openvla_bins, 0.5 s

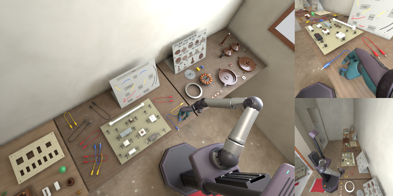R 287 174 1353, -27 84 48, -92 -37 12, 9, tips 15 30 124, 15 64 126, 7 43 74, -10 40 66, -22 39 60. Base. Camera 1323, 9 -40 -91

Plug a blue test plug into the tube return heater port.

127 135 145 128 128 128 25 128 128 128 128 128 128 128 128 128 128 128 128 128 128 128 128 128 128
